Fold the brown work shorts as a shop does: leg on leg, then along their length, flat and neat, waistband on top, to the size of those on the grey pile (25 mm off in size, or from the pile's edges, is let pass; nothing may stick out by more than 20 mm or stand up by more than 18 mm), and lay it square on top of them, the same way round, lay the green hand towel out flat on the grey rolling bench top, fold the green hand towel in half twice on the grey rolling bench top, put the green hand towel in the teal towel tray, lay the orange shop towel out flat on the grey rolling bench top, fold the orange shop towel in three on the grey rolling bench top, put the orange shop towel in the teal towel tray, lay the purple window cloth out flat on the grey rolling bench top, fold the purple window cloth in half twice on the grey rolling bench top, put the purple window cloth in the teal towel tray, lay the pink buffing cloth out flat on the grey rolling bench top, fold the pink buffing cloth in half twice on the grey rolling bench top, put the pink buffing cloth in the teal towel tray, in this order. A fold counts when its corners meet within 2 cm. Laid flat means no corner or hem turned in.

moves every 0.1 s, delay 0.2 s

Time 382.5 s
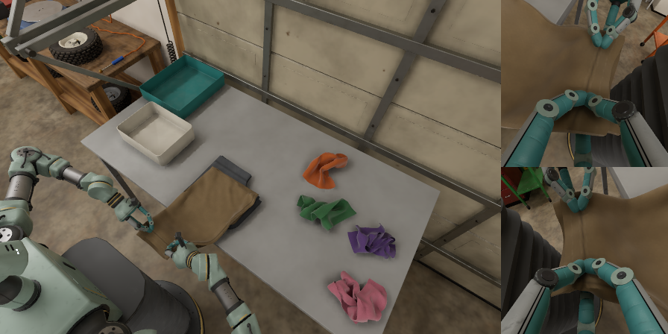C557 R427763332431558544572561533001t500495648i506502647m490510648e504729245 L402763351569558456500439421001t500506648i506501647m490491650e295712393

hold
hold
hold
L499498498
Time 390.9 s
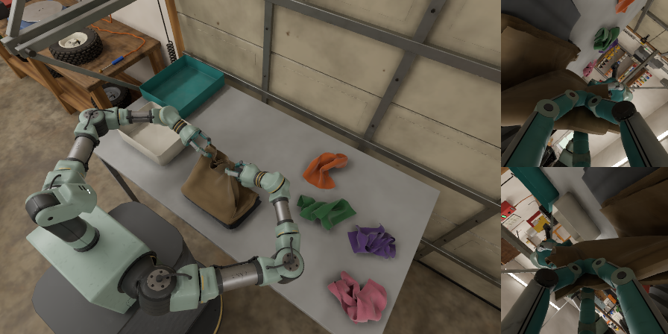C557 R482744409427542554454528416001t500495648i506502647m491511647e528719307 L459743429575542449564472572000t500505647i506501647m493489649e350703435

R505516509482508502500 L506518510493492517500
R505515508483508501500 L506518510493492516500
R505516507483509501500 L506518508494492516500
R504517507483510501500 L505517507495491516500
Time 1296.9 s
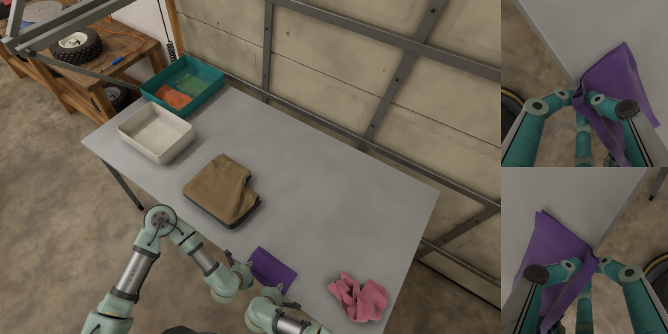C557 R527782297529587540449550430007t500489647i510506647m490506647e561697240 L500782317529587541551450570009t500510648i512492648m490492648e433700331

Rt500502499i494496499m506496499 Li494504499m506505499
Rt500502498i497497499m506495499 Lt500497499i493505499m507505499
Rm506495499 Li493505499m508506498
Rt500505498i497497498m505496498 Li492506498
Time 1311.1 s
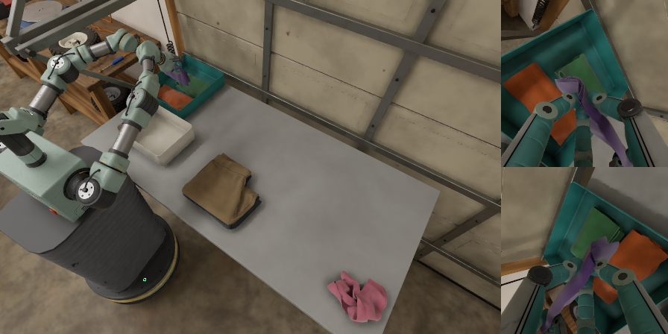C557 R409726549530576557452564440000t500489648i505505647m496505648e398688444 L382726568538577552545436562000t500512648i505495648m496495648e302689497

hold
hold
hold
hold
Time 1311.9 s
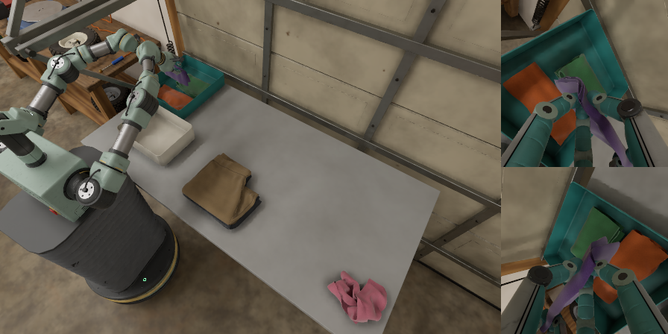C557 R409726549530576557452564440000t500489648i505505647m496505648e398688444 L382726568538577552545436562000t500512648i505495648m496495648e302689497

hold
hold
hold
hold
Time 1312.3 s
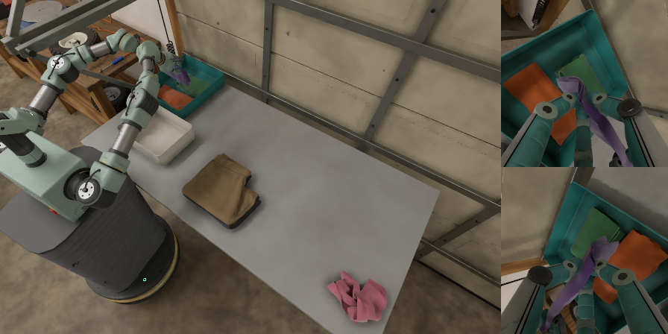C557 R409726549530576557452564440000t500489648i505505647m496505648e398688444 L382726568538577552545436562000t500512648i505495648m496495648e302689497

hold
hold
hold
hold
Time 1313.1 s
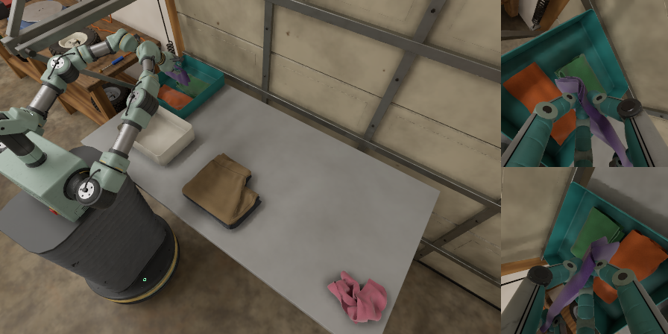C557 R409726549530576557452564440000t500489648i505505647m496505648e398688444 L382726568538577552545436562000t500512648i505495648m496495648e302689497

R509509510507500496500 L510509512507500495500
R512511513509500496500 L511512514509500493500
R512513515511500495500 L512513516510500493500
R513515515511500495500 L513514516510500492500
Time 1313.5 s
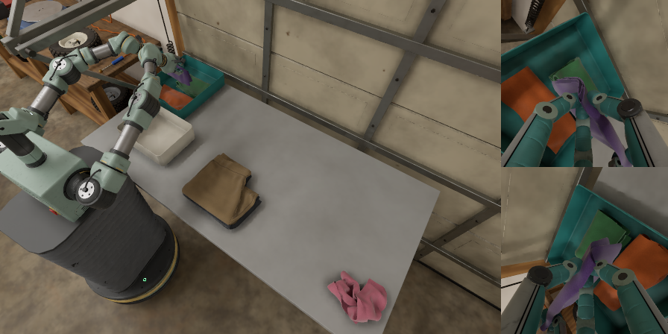C557 R412729553533571563454570445000t500489648i505505647m496505648e400692445 L385729572541571557542430557000t500512648i505495648m496495648e303694498

R512516515511500494500 L515515515510500492500
R512517515511500494500 L515516514510500493500
R511519515511500494500 L514518514509500493500
R510519514510500495500 L511518514509500494500
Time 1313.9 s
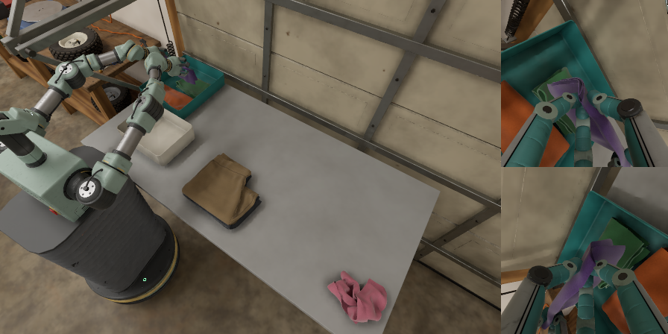C557 R417734559537560571459579455000t500489648i505505647m496505648e401699447 L390734579547560565535420548000t500512648i505495648m496495648e305702499

R509518512508500496500 L509518513508500494500
R507514508507500497500 L506514510507500495500
R505510504505500498500 L504510506
R503505500503500498500 L500504501503500498500
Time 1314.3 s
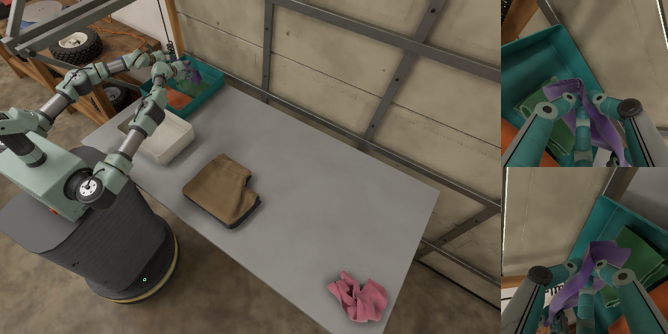C557 R421741566540549577464586464000t500489648i505505647m496505648e398709449 L395741585551549570529413540000t500512648i505495648m496495648e310711498

hold
L498498496
hold
hold
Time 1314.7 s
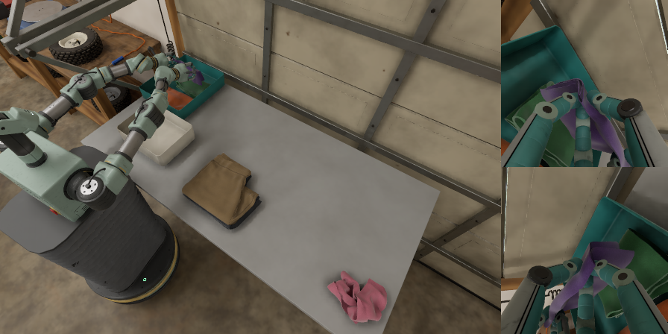C557 R422744568541546579466588467000t500489648i505505647m496505648e397711450 L396743587553545572527411537000t500512648i505495648m496495648e311713498

hold
hold
hold
R499498495 L497498495
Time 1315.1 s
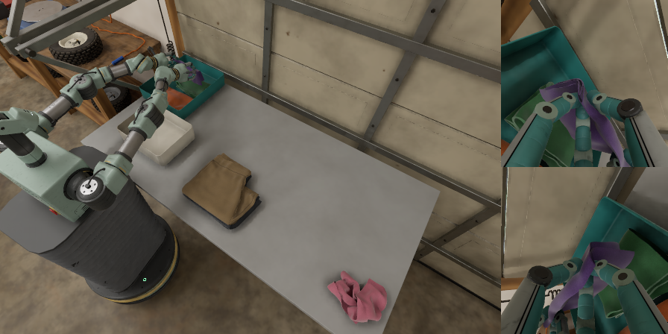C557 R422744568541546579466588467000t500489648i505505647m496505648e397711450 L396743587553545572527411537000t500512648i505495648m496495648e311713497

hold
L497498495
hold
hold
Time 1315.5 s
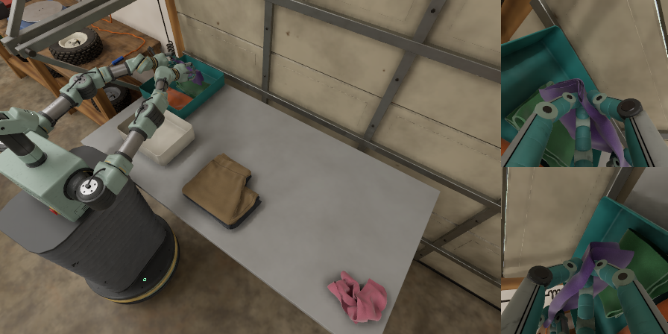C557 R422744567541546579466588467000t500489648i505505647m496505648e397711450 L396743587553545572527411537000t500512648i505495648m497495648e311713498

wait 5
R499498496
hold
hold
hold
R499501496 L498501496
R499504495 L498504495499500500500
R499508495499500501500 L497509495499500501500
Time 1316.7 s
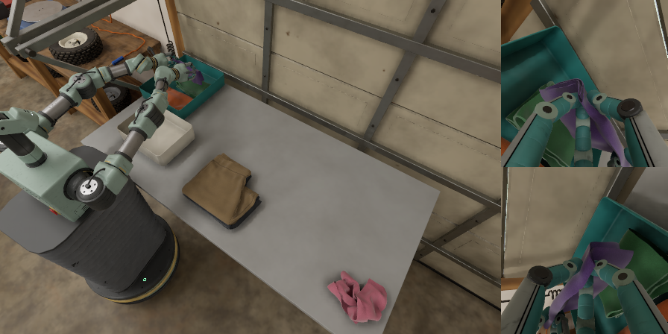C557 R422743567541546579466588467000t500489648i505505647m496505648e397711450 L396743587553545572527411537000t500512648i505495648m496495648e310713498

R498510495 L497512494499500501500
R498513495499500501500 L497515494499500501500
R497516494498499501500 L496516494498500501500
R497517492497500502500 L495516493497500503500
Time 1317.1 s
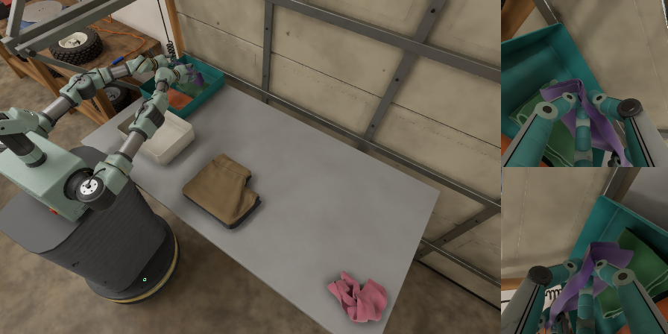C557 R422747567540547579465587466000t500489648i505505647m496505648e397713450 L395747586552547571527412538000t500512648i505495648m496495648e310715498

R496516491495500503500 L494516491495500504500
R495514489494500503500 L492514488495500504500
R493512487494500503500 L491513487494500504500
R492512485493500504500 L491512486494500505500
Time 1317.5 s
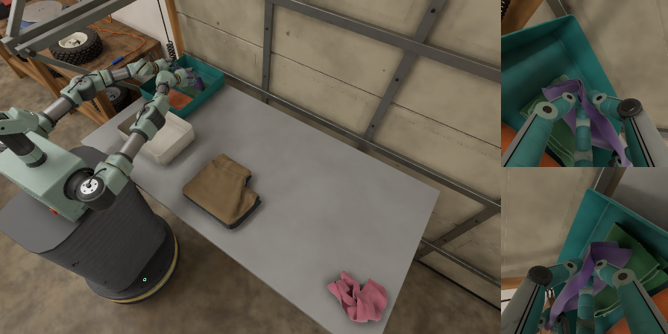C557 R421754566539551576463585462000t500489648i505505647m496505648e397715450 L394754585550552569530414542000t500512648i505495648m496495648e309716499

R492511485493500504500 L491512487493500505500
R493512485492500505500 L491512486493500506500
R492512484492500504500 L490512487492500506500
R492511485491500505500 L490511487492500506500
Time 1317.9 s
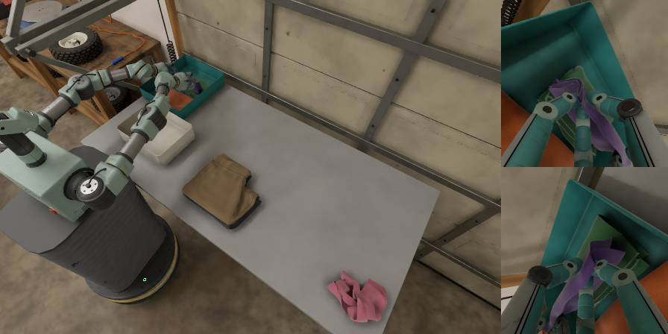C557 R418759562536560572459579455000t500489648i505505647m496505648e399714449 L391759581547560565535420548000t500512648i505495648m496495648e306716500

R492510485491500504500 L490511487492500506500
R492510486491500505500 L490510486492500506500
R491510485491500504500 L489511486492500506500
R492509486492500505500 L490509487493500505500
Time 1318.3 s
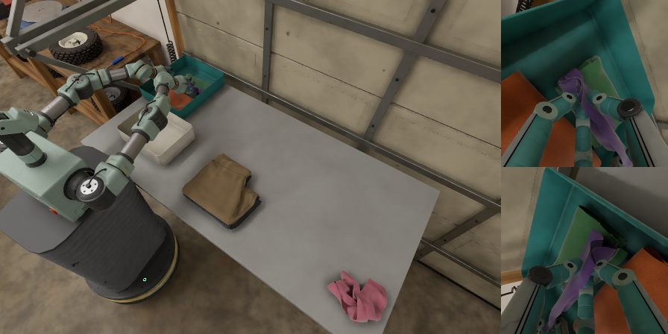C557 R415764557533569564455571447000t500489648i505505647m496505648e400714449 L388764577543569558541428556000t500512648i505495648m496495648e306715500

R492508487493500504500 L491508488494500505500
R493506489495500503500 L493505490495500504500
R494504490496500502500 L494504492496500503500
hold
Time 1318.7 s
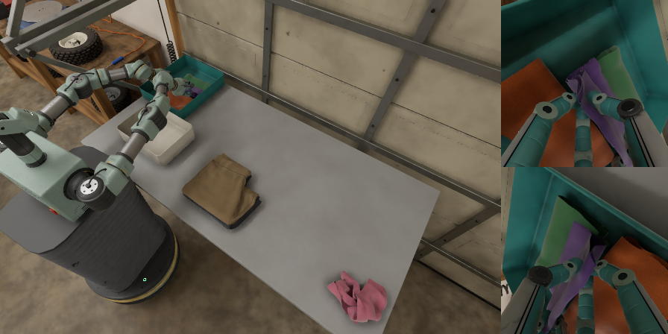C557 R412768554529577557451563440000t500489648i505505647m496505648e399714449 L385768572538577552545436562000t500512648i505495648m496496648e305714500

R499499495 L498500496
hold
hold
L499498498
hold
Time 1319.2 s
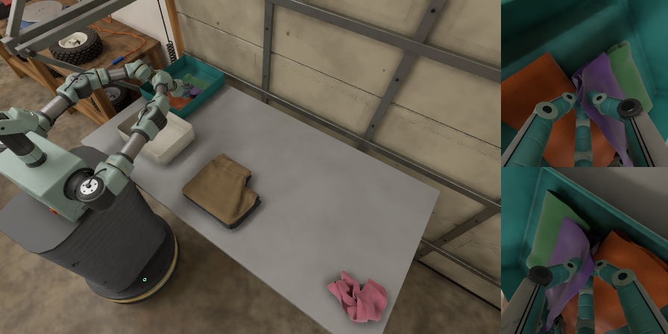C557 R411769552528579555451561438000t500489648i505505647m496505648e399714449 L384770571537579549546438564000t500512648i505495648m496496648e305714500

hold
L499498499
hold
L499498499
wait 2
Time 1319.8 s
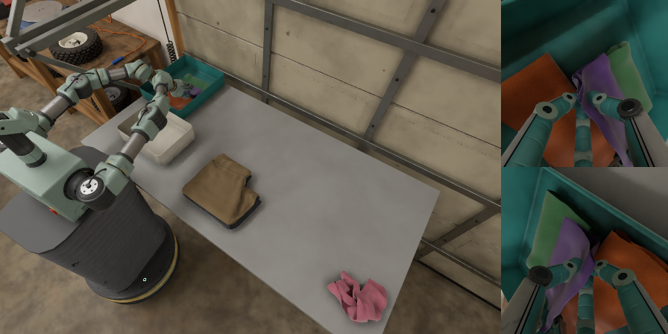C557 R411769552528579555451561438000t500489648i505505647m496505648e399714449 L384769572537579549546438564000t500512648i505495648m496495648e305714500

hold
R500500496499500501500 L499499497499499501500
R499501495498500501500 L498501495499499502500
R496503493496500502500 L497502493498500503500
R494504492495500502500 L496503491497500503500
R494505491495500503500 L495503490495500503500
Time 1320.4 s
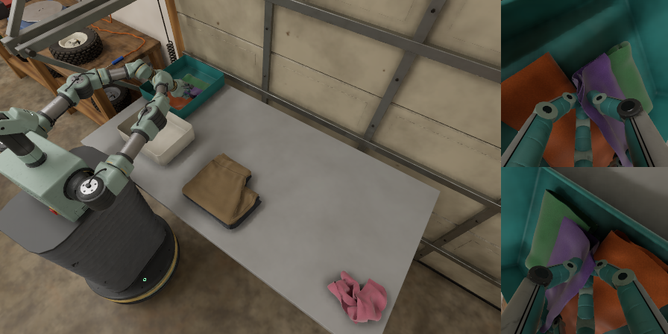C557 R411769552527579554450560437000t500489648i505505647m496505648e399714449 L384770571536580549546440565000t500512648i505495648m496495648e306714500

R494506490494500503500 L495504489495500504500
R493505489494500503500 L494504489495500504500
R492505488495500503500 L494505489495500504500
R493504488496500502500 L494504490496500504500
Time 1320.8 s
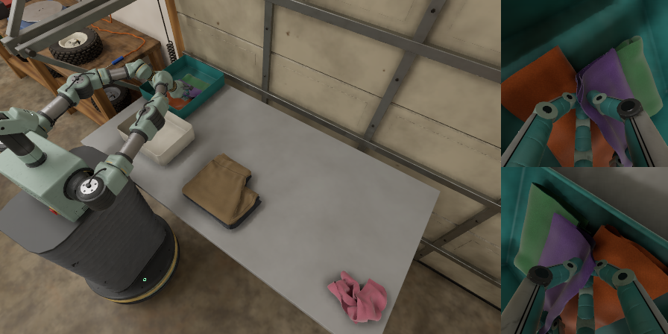C557 R409772550524584548448553433000t500489648i505505647m496505648e395715450 L382772568532584544549446568000t500511648i505495648m496495648e307714500

R495504489496500502500 L495504491496500503500
R495502491496500502500 L496502492497500502500
R496502492 L495501494498500502500
hold
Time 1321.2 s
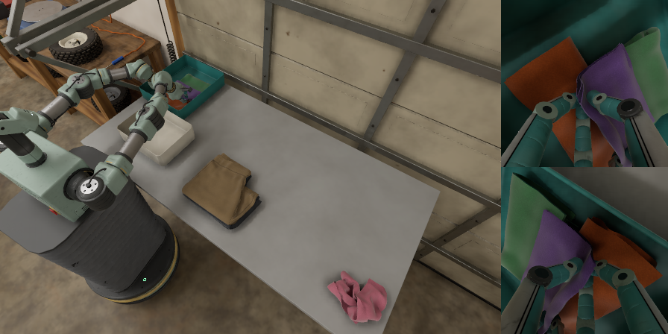C557 R407775547522588543447548430000t500489648i505505647m496505648e395716450 L380774566528588539552452571000t500511648i505495648m496495648e307714499

hold
L499499497
hold
hold
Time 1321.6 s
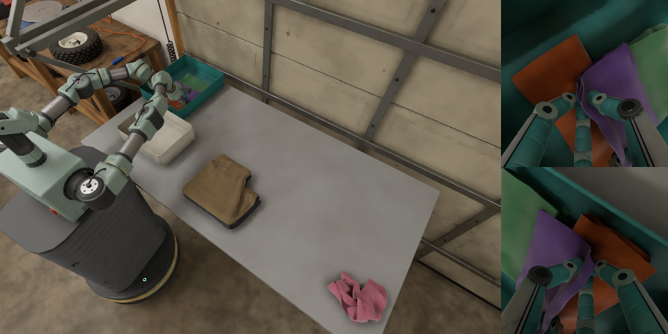C557 R406775546521588542446546429000t500489648i505505647m496505648e395715450 L379775565527588538552453571000t500511648i505495648m496495648e307714499

R499498496
hold
hold
hold
hold
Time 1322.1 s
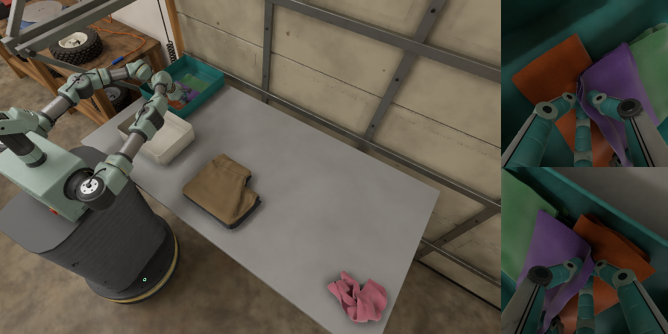C557 R406775546521588542446546429000t500489648i505505647m496505648e396715450 L379775565527588538552453571000t500511648i505495648m496495648e307714499

L499497498
R500497496t500507495i494494494m505494494 Lt500492496i493506494m507507494
Rt500494498i508502498m491502498 Lt500506498i507497498m492498498
R500496496499500500500t500484498i518508499m481508499 L499498497499500500500t500516498i518491498m481491498
R499496496t500482499i520510500m479510500 Lt500517499i520490499m478490499
R498496495 L499497497
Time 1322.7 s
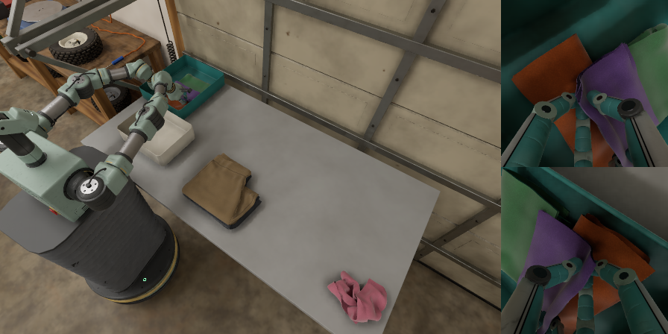C557 R406775546521588541446546429005t500487646i507505645m493505646e396715450 L379775565527588538552453571005t500514647i507495646m494495647e307714499

R499496495t500495501m493504501 L499497498m492496500
Ri503501501 L499496498t500501500i502499501
R500497497
R499497497 L500497498500500501500
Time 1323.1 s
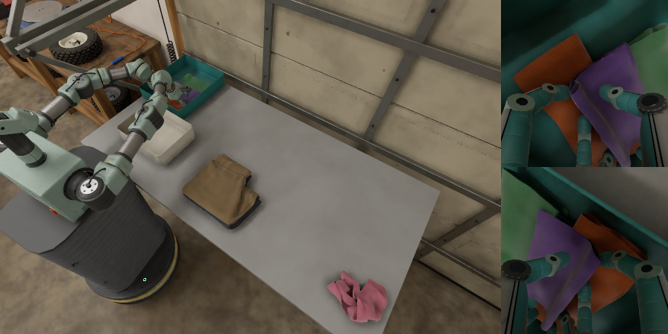C557 R406774545521589541446545429041t500471646i524514646m475514646e396714450 L379774565527589537552454572041t500529647i525486646m475486646e307714499

hold
R499498496i499500500
hold
L499499497
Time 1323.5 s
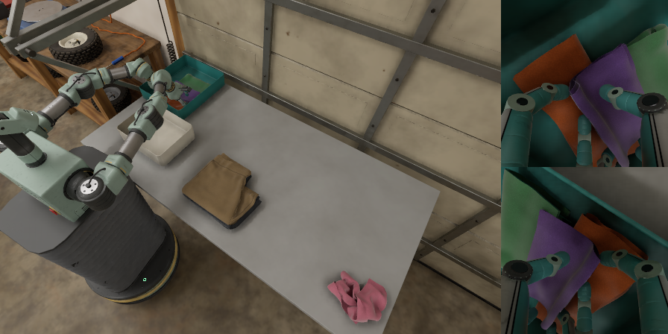C557 R406774545521589541446545429042t500471647i525514647m475514647e395714450 L380774565526589537553455572042t500529647i525486647m475486646e309714499

hold
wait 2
R499498495499500501500 L498498497499500500500
R498499494 L497498496
R497499493498500501500 L496498494498500501500
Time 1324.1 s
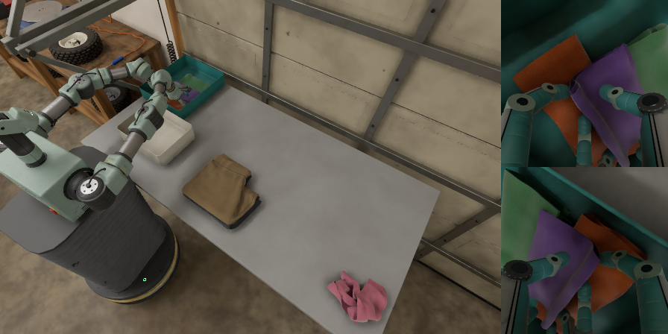C557 R406774545521589541446545429042t500471647i525514647m475514647e395714450 L380774565526589537553455572042t500529647i525486647m475486646e309714499

R496499491498500501500 L494498493498500502500
R495498490497500502500 L493497492498500502500
R494498488497500502500 L492497491497500502500
R493497488496500502500 L492496491497499502500
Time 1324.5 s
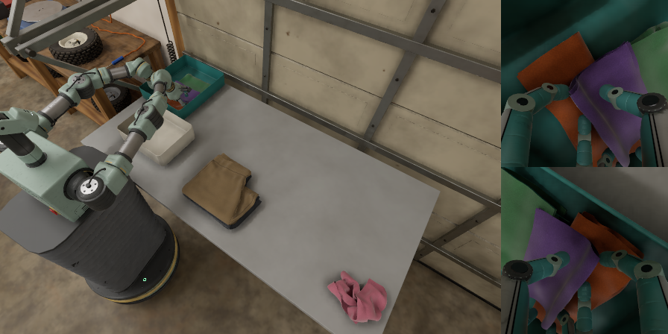C557 R405774544520590538446543428042t500471647i525514647m475514647e396714450 L378774564525590535553457573042t500529647i525486647m475486646e308713499

R494495489497500502500 L493495491497499502500
R495492491498500502500 L495492491498500502500
R496489492 L496489493
R497486493 L497486495
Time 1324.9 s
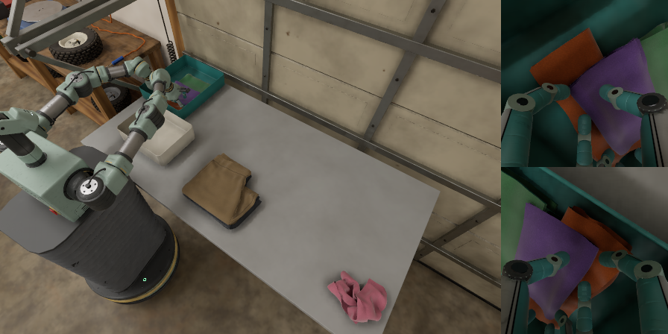C557 R403773541517592534445538426042t500471647i525514647m475514647e398712449 L376773561522592532554461575042t500529647i525486647m475486646e306711500

R498483494 L498484496
R499480496 L499480497501500499500
R499477497501500499500 L500477497
R500478498 L499477498502500499500
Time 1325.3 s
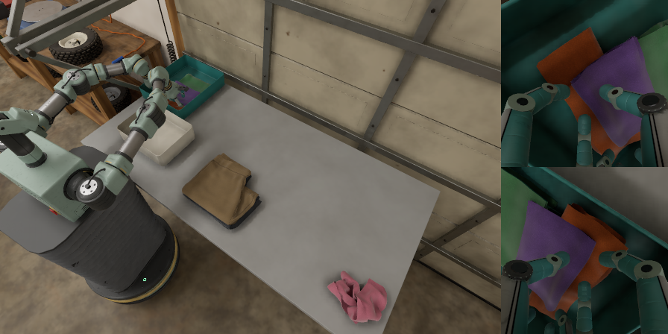C557 R402768539517593534444537426042t500471647i525514647m475514647e399708449 L375769560522593531554462575042t500529647i525486647m475486646e304707500

R500479499502500499500 L500478498
R501482499 L500482499
R500486498 L501487499
R500491498 L501492498500500499500
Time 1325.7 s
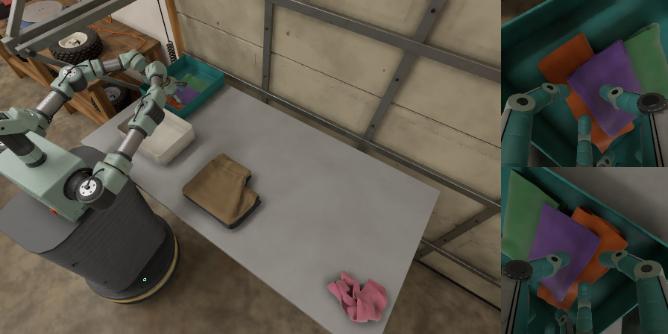C557 R402762540518592535445539426042t500471647i525514647m475514647e399704448 L375762560523592533554460574042t500529647i525486647m475486646e303704500

hold
hold
hold
hold
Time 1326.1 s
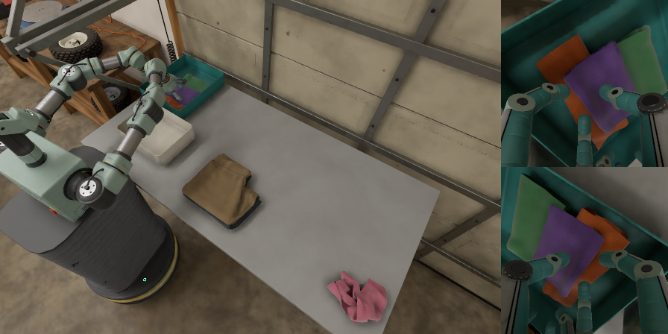C557 R402758540518592536445539427042t500471647i525514647m475514647e399702448 L376758560524591533554460574042t500529647i525486647m475486646e304702500

hold
hold
hold
L500500498
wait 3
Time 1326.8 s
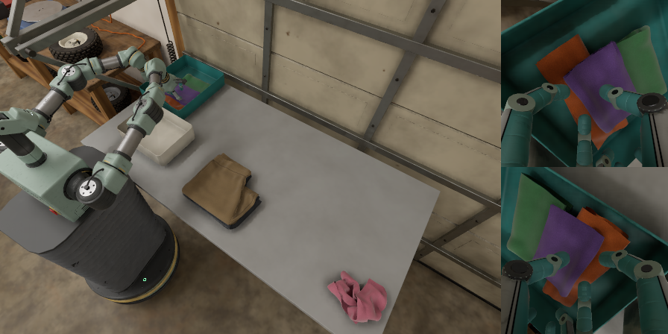C557 R402758540518592536445539427042t500471647i525514647m475514647e399702448 L376759560524591533554460574042t500529647i525486647m475486646e304703499

R500492497501500499500 L499492498501500500500
R501484497502500498500 L498484499502500499500
R503473496504500498500 L498473499503500498500
R505467496504500498500 L499465499504500497500
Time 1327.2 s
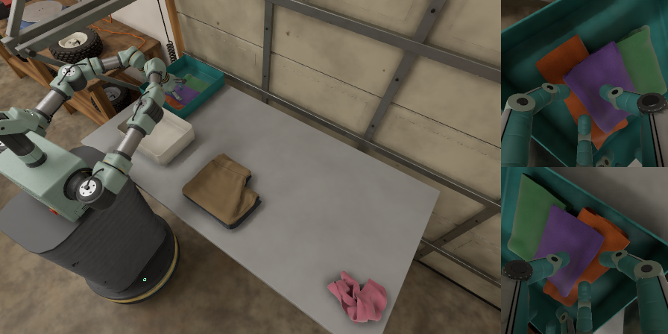C557 R402756540519591536445541427042t500471647i525514647m475514647e399701448 L376757561524591534554459574042t500529647i525486647m475486646e303701499

R507459497505500497500 L501457500505500497500
R508455498506500497500 L502454501505500496500
R509455498506500497500 L502454500505500496500
R509458498505500498500 L501458499505500496500
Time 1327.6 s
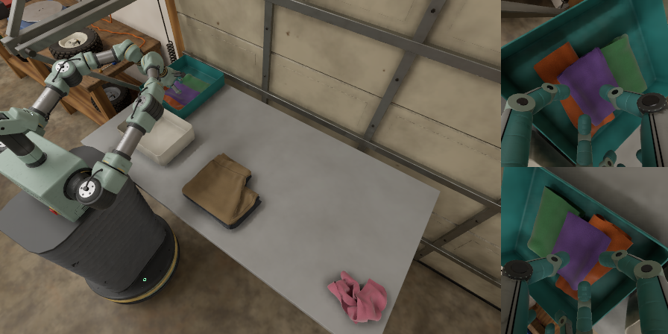C557 R405743540522588542447547430042t500471647i525514647m475514647e401693445 L376743561527588538552453571042t500529647i525486647m475486646e301694499

R507466498504500498500 L501465499504500497500
R504474497503500498500 L500473500503500498500
R502486497 L500484500
hold
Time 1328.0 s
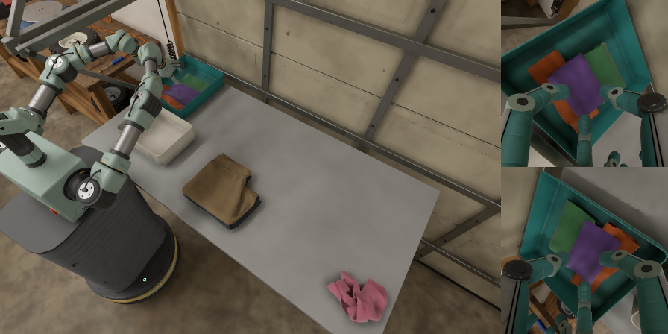C557 R408730540524585547448552432042t500471647i525514647m475514647e402687442 L377730562531585543550447569042t500529647i525486647m475486646e300688497

R500498498
L500499498
hold
hold
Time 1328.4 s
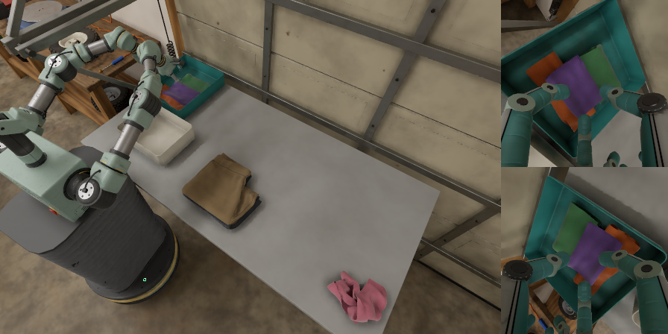C557 R408729540524585547448552433042t500471647i525514647m475514647e402686442 L377728562531585543550447568042t500529647i525486647m475486646e300687497

hold
B500499500
B499495500
B498490499
B497484499
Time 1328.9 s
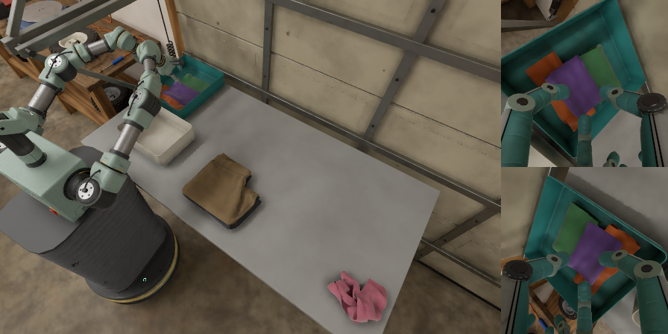C557 R408728540525585547448553433042t500471647i525514647m475514647e402686442 L377728562531585543550447568042t500529647i525486647m475486646e301687497

B495479498
B494473498
B493468497
B492462497
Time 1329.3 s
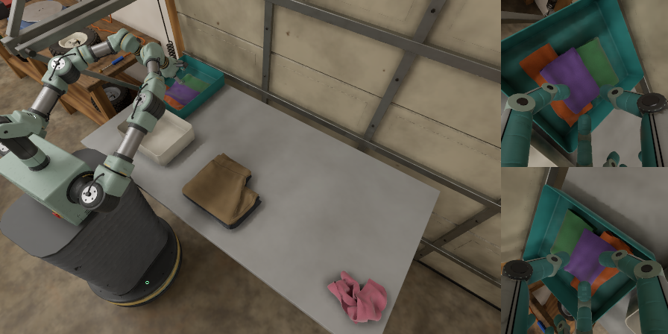C557 R415729534525585547448553433042t500471647i525514647m475514647e409686436 L385728556531585543550447568042t500529647i525486647m475486646e308687491

B491458496
B490453496
B489449496
B488445496
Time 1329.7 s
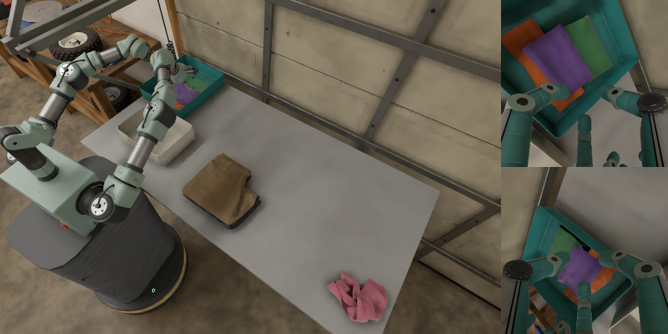C557 R430728522525585547447553433042t500471647i525514647m475514647e423686424 L400728544532585543551447568042t500529647i525486647m475486646e322687480

B487441495
B486437494
B486434494
B485432494
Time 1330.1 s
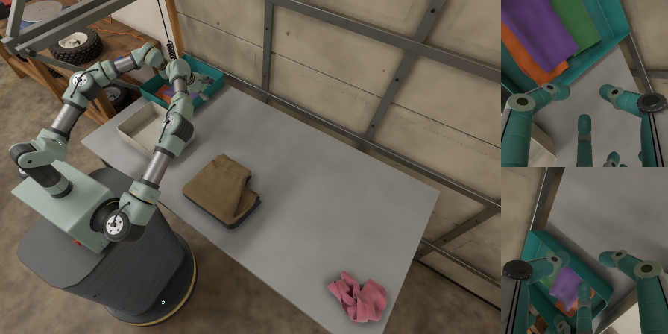C557 R450728504526585546446553434042t500471647i525514647m475514647e442686406 L420728527532585542552447567042t500529647i525486647m475486646e342687464

B485429494
B484427494
B484425494
B483424494
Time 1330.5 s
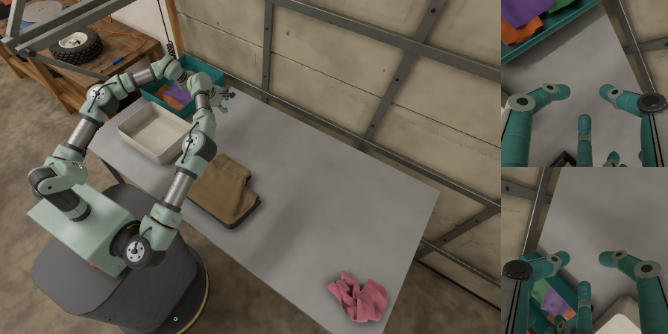C557 R472728485527585546445553435042t500471647i525514647m475514647e459686390 L442728509533585542553447566042t500529647i525486647m475486646e359687449

B483423494
B483423494
B484423493
B484424493
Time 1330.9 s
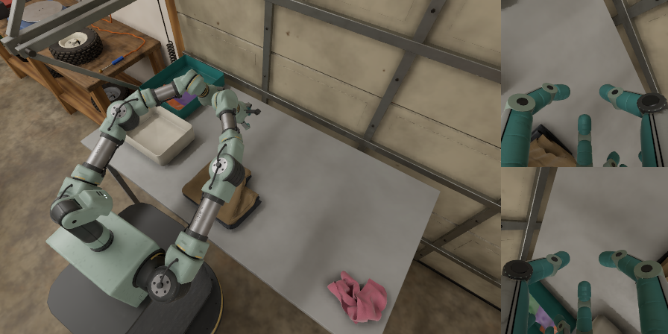C557 R498728461527585546444553436042t500471647i525514647m475514647e483686367 L468728485534585541554447565042t500529647i525486647m475486646e384687427

B483424494
B483425494
B484427494
B485429494
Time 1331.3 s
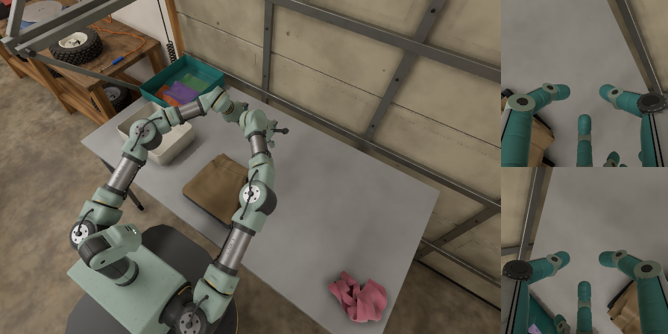C557 R523729437528585545443552437042t500471647i525514647m475514647e507686343 L495729462534585541555447564042t500529647i525486647m475486646e410687405

B485432494
B486434495
B486437495
B487441495
